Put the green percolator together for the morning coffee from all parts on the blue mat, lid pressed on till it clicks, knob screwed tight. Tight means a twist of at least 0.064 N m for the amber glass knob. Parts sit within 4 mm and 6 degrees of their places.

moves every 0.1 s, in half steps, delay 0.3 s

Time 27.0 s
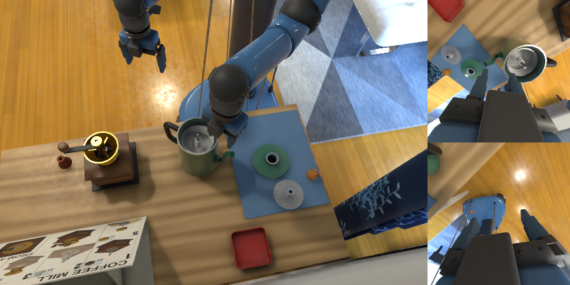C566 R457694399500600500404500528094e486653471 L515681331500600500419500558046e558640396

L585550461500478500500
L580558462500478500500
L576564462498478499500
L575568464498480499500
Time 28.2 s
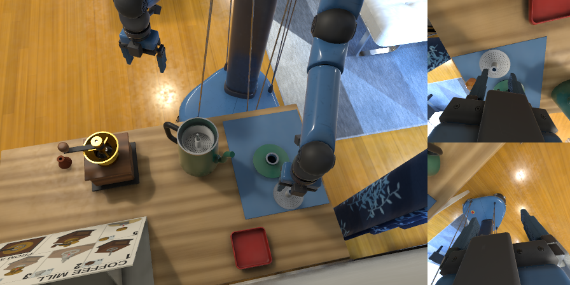C566 R457694399500600500404500528094e486653471 L562717310500600500402500520046e577640386

hold
hold
hold
L506514502
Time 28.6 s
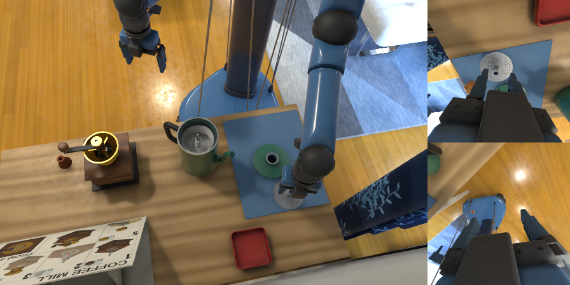C566 R457694399500600500404500528094e486653471 L562719309500600500402500518046e577639385

L511528506
L509534505
L505534504
L502526501
L500518500
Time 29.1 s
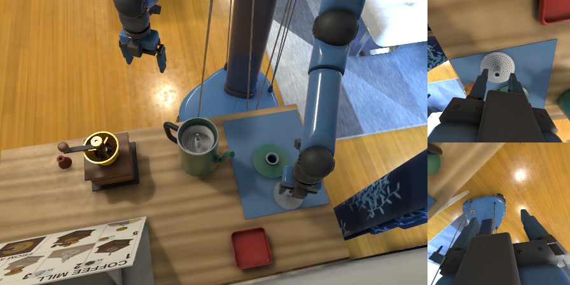C566 R457694399500600500404500528094e486653471 L564723310500600500402500518046e577639385

L500510500
hold
hold
L500498500500500500460
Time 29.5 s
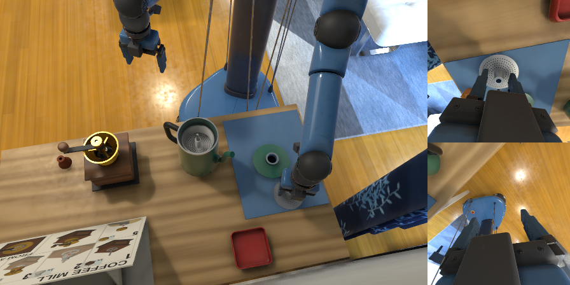C566 R457694399500600500404500528094e486653471 L564729310500600500402500518046e577637382

L500500500500500500460
L500500500500500500460
hold
L500498500500500500461
hold
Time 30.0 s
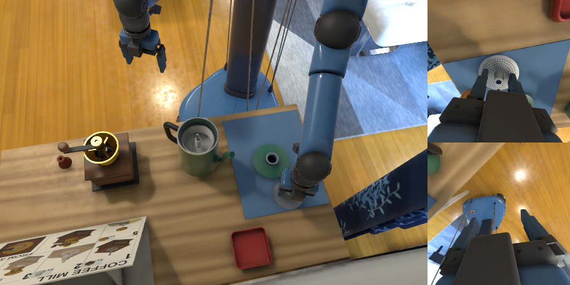C566 R457694399500600500404500528094e486653471 L564729310500600500402500518046e577636381

hold
hold
hold
L499490502
L499480502
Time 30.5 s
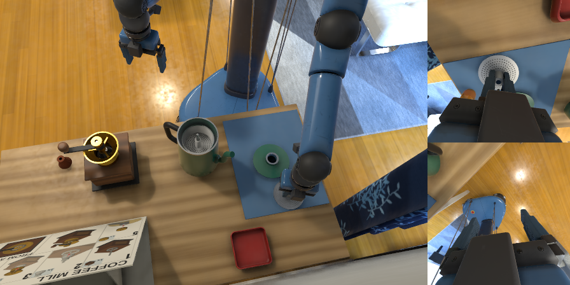C566 R457694399500600500404500528094e486653471 L564729310500600500402500518019e577636381

L499472502
L499466502
L499468502
L499478502
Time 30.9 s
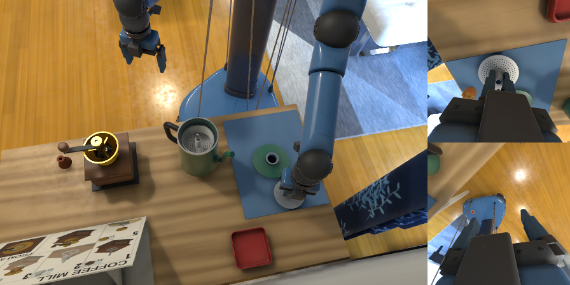C566 R457694399500600500404500528094e486653471 L564726310500600500402500518019e577638383

L500490500
hold
hold
L501498498
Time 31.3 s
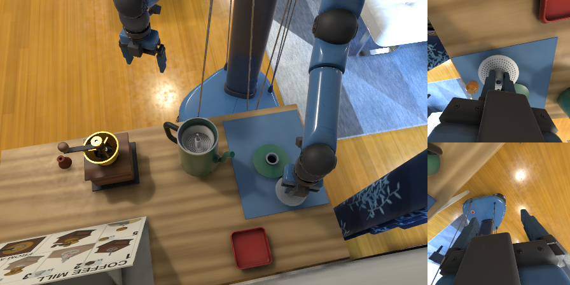C566 R457693399500600500404500528094e486653471 L564720311500600500402500518019e578640386

hold
hold
L495476502500504500500
L486452503500508500500
L469434508500510500500
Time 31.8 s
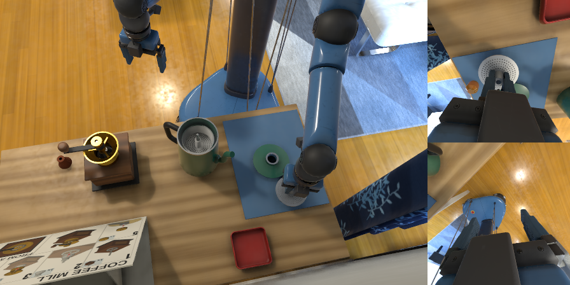C566 R457694399500600500404500528094e486653471 L564720310500600500402500518019e578640386

L453424510500512500500
L438420513503516499500
L425422517503520499500
L419424517500520500500
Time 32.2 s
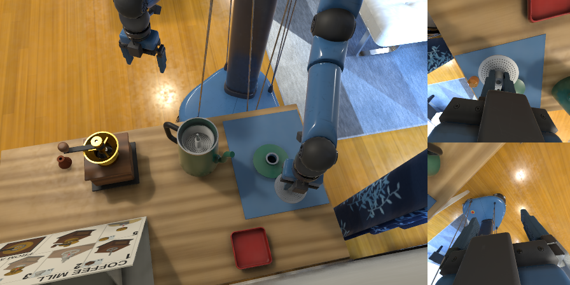C566 R457694399500600500404500528094e486653471 L561711311500600499403500523019e577641389

L416428520500520500500
L414434524502520501500
L415440528502520501500
L413448534502520501500
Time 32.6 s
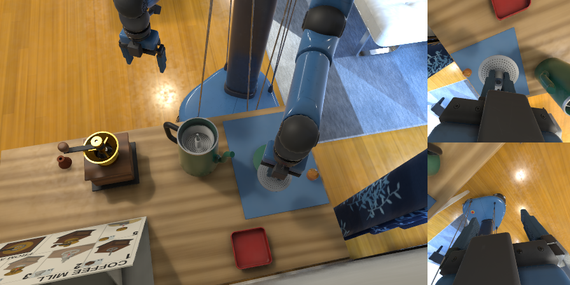C566 R457694399500600500404500528094e486653471 L545694314500600499407501536019e571641390

L408456540500520500500
L407470549500520500500
L409484556500520500500
L419500557502518501500
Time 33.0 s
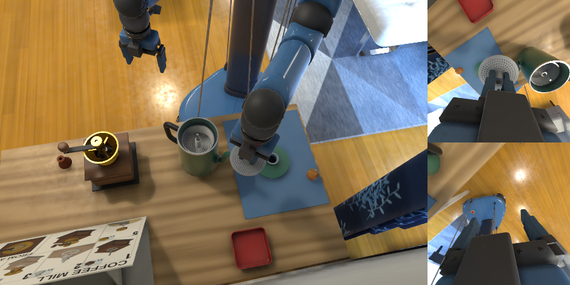C566 R457694399500600500404500528094e486653471 L526680321500600500414500551019e562639390

L429514553501516503500
L444524541499512502500
L460530532500508500500
L478530519502506501500
